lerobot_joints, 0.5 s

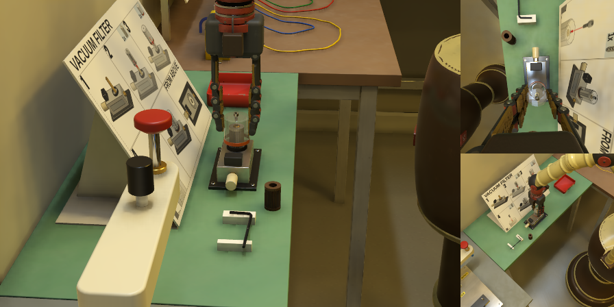R joints -36 17 31 94 0 38 -68, 474 325 90, -1 0 -100, 97 24 -1, 42. Torso joints 255. Camera 76 1458 616, 31 -84 -44, -94 -33 -1
{"j1.pos": -36.2, "j2.pos": 16.8, "j3.pos": 30.9, "j4.pos": 94.2, "j5.pos": 0.0, "j6.pos": 38.2, "j7.pos": -67.8, "grip.pos": 32, "t1.pos": 255.0}

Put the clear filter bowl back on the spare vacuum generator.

{"j1.pos": -36.1, "j2.pos": 17.9, "j3.pos": 29.4, "j4.pos": 95.2, "j5.pos": 0.1, "j6.pos": 37.6, "j7.pos": -67.9, "grip.pos": 28, "t1.pos": 255.0}
